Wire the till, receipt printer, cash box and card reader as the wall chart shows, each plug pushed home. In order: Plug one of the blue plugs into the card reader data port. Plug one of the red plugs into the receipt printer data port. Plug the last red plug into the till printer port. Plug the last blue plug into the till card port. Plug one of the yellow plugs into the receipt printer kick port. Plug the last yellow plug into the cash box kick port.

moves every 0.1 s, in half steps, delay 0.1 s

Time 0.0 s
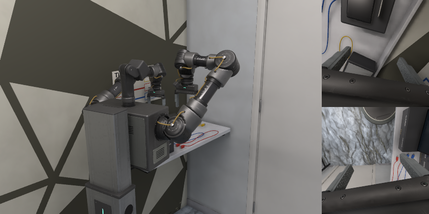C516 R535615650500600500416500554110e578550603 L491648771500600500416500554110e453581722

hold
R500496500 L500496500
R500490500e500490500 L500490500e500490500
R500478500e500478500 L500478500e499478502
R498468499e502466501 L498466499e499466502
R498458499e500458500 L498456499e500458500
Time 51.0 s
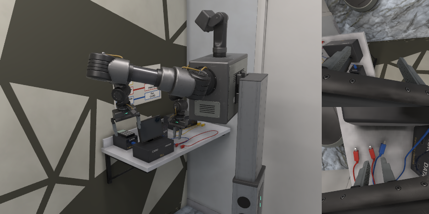C516 R524683713489599506414488550026e555581756 L459632611507597523409516461110e446541538

hold
R501516496505498507494
R502530491507498514500e502528494
R506538490510496516500
R506536490510496516500
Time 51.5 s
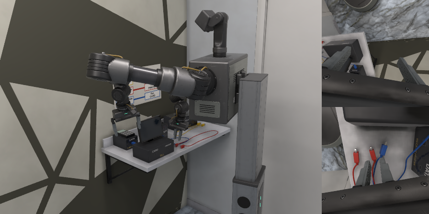C516 R524686712483598509415481549020e556586755 L459632611507597523409516461110e446541538

R505524494506498511500
hold
R500500500500500503500
hold
hold
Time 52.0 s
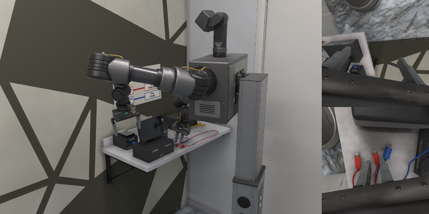C516 R525690710477597512416474547020e557590754 L459632611507597523409516461110e446541538

hold
R502512501
R503522503
R503518503
R502508501
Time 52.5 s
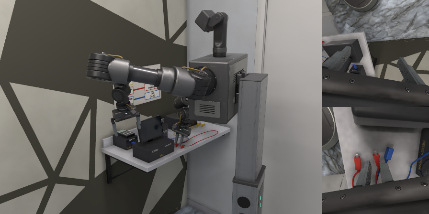C516 R525692711476596512416473547021e558592754 L459632610507597523409516461110e446541538

R497506503
R492506506
R489506506
R491508508
R495510506
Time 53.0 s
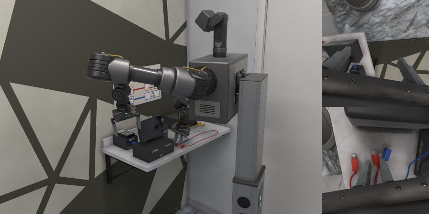C516 R523693712476596513416473547021e558591754 L459632611507597523409516461110e446541538

R496514505
R497516503
R497518503498500496500
R500518500495500490500
R504518498493500486496
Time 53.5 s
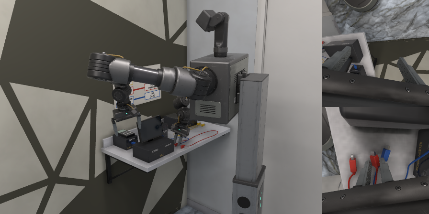C516 R523693712477597512415474547021e558591754 L459632610506597524409515461110e446541539

R505520497490500481500
R505522497489500477479
R507524498490500481500
hold
hold
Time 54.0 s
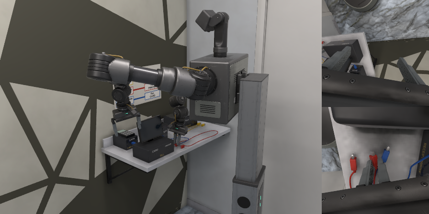C516 R523692712487599507414485548012e555589754 L459632610507597524409516461110e446541539

R507528498
hold
hold
hold
hold
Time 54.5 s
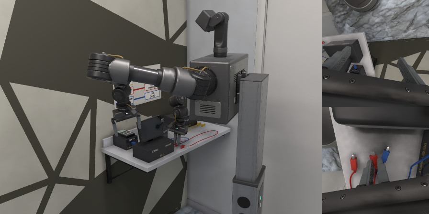C516 R523692712487599507414485548011e555589754 L459632610507597524409516461110e446541539

hold
hold
hold
hold
hold
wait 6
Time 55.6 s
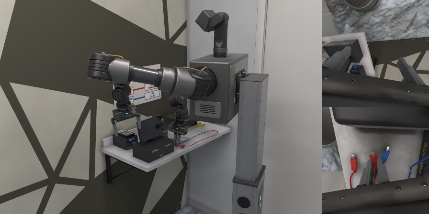C516 R523692712487599507413485548011e555589754 L459632610507597524409516461110e446541538

hold
hold
hold
hold
hold
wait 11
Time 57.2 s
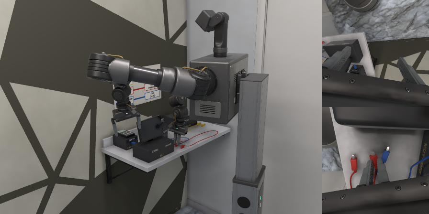C516 R523692711487599507413485548011e555589754 L459632610507597524409516461110e446541538

hold
hold
hold
hold
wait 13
R504514501497500495515
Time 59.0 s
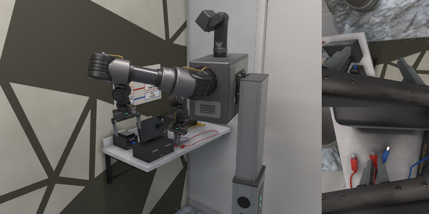C516 R523692711487599507413485548011e555589754 L459632610507597524409516461110e446541538

R504498501
R506484502
R507474504
R509458502
R508454499500500500500e502466510
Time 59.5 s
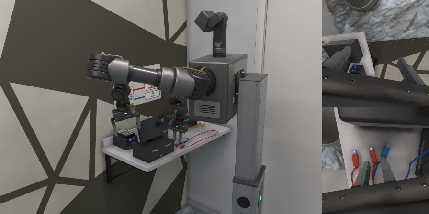C516 R524687712489599505413488548026e555585755 L459632611507597523409516461110e446541538

R506468500e498472506
R502488501
hold
hold
hold
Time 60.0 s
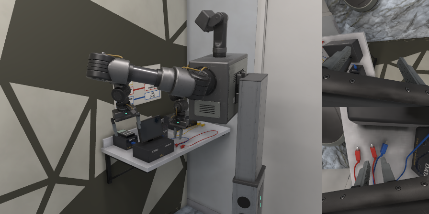C516 R525683712489599505413488548026e555581756 L459632611507597523409516461110e446541538

R500510494514500502503
R499520489529500507500
R498524485536500508500
R495522485537502509495
R494524489535502509500e394534393
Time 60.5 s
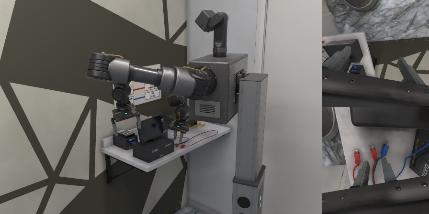C516 R524687710485595527414474544029e538587743 L459632611507597523409516461110e446541539

R497528495529500507500e411526398
R495528506519500503500
R494528510
R496520510
hold
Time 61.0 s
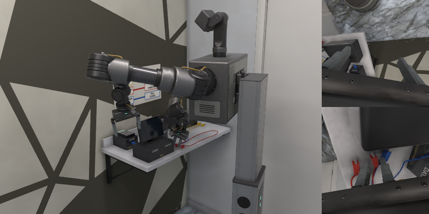C516 R523693711483590540415466541024e528593731 L459632611507597523409516461110e446541539

hold
R500500497500500500476
hold
R500500500
hold
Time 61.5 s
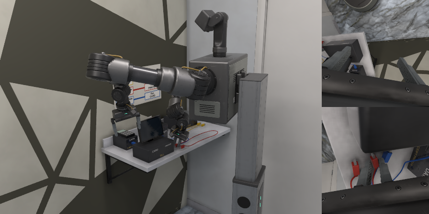C516 R523693710483590540415466541014e528593731 L459632610507597523409516461110e446541539

hold
hold
hold
R503490505498500496500
R509478511494502489500
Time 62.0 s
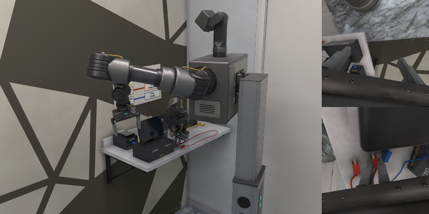C516 R523692711484591539415467541012e528592731 L459632610507597523409516461110e446541539

R520480523487504475500
R529490531482506463500
R530502532481506462500
R524508527482506469500
R515516513487504481500
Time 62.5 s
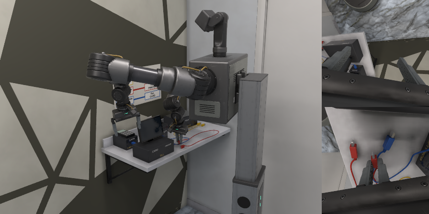C516 R529691717510596526412496547012e536584743 L459632611507597523409516461110e446541538

R506518502495502493514
R503514500498500499512
hold
hold
R500500500
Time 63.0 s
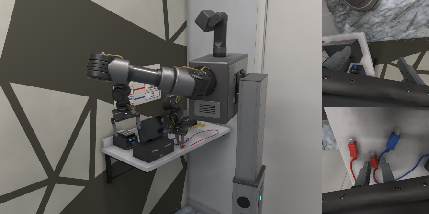C516 R530693718513596523412500548024e538586743 L459632611507597523409516461110e446541539

hold
hold
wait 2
R498482496500500503500
R498464493499498507500
R501462496494498516500
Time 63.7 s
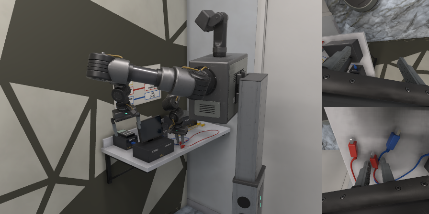C516 R530691717511597523412499548024e538583744 L459632611507597523409516461110e446541539

R510476498489498525500
R514486502489498530500e589510560
R514490502488496532500
R514490505488496532500
R512488505489496530500
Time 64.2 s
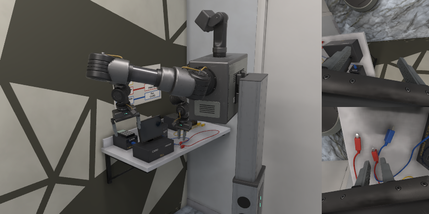C516 R532686717488598515413482546024e559584757 L459632611507597523409516461110e446541538

R506492502493498520500
R503496500
hold
R498500499
hold
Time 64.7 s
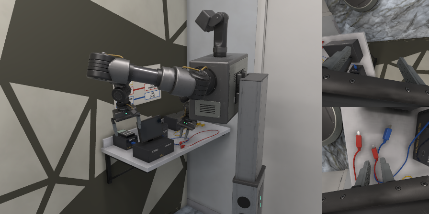C516 R533684717477597512415474546024e570584761 L459632611507597523409516461110e446541538

R498506499500500500496
R497518497500498500500
R494528498
R493532499500496500506
R493524499
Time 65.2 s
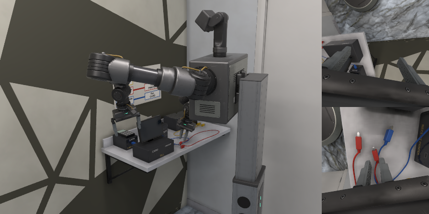C516 R532688717477597511415474545020e570588760 L459632611507597523409516461110e446541539

R496512499
hold
hold
hold
hold
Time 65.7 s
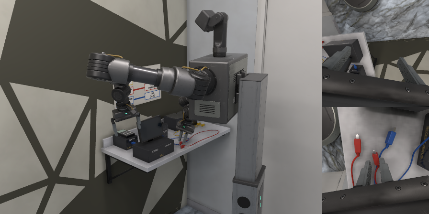C516 R532691717477597511414474544020e570589759 L459632611507597523409516461110e446541539

hold
R500508500
R501516498
R501514498
hold
R497500500
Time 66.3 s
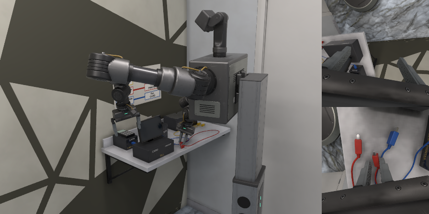C516 R532693717477597511414474544020e570590759 L459632611507597523409516461110e446541539

R493500502
R489500504
R488502505
R489506504
R493508502
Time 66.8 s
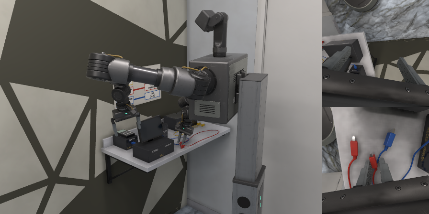C516 R529693718477597511414474544020e569590759 L459632611507597523409516461110e446541539

R496508502
R497506500500500497497
R497506500493500486500
R496506502489500477500
R496506502490500481500
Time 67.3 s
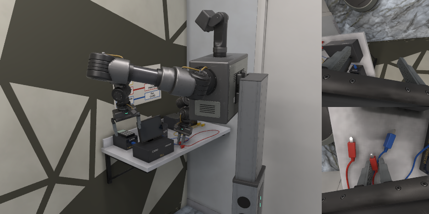C516 R529695718485599507412483545017e565590758 L459632611507597523409515461110e446541539

hold
R502502501
R502502501500500500483
R500502503
hold
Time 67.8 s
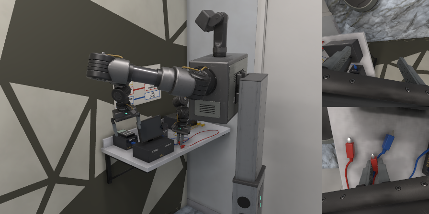C516 R528695718488599505412487545012e564589757 L459632611507597523409516461110e446541539

hold
hold
hold
R502498501500500500514
R502494501
R503480503
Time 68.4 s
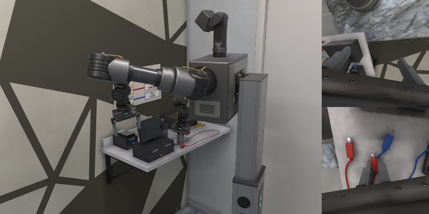C516 R528695718489599505412488545026e564589757 L459632611507597523409516461110e446541539

R505466504
R506456502
R507458501e499466507
R504472501e497476503
hold
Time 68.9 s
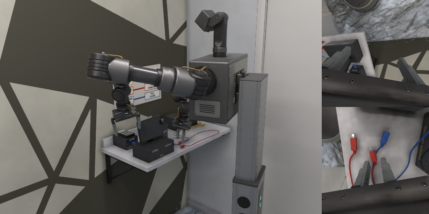C516 R529686719488599505412487545026e565582759 L459632611507597523409516461110e446541539

hold
hold
R498510496495502490503
R498522493492502482500
R497528492492502482500
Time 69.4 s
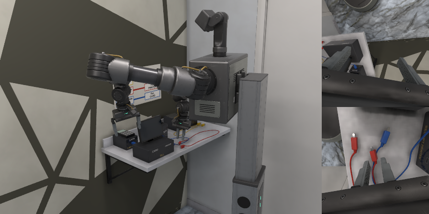C516 R529688718494600502412494546029e562583758 L459632611507597523409516461110e446541539

R500528494495502488495
R500526497
R500522500
R500514500
hold
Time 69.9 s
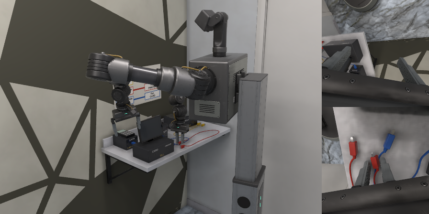C516 R529694718500600500412500547024e559587756 L459632611507597523409516461110e445541539

R498500499
R498500499500500500476
hold
hold
hold
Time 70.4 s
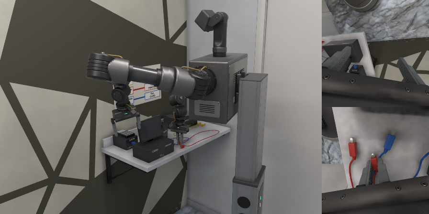C516 R529694718500600500412500547012e559587756 L459632611507597523409516461110e445541539

hold
hold
R496482505500502500500
R491466513500508500500
R475470534500522500500
R462488552500534500500
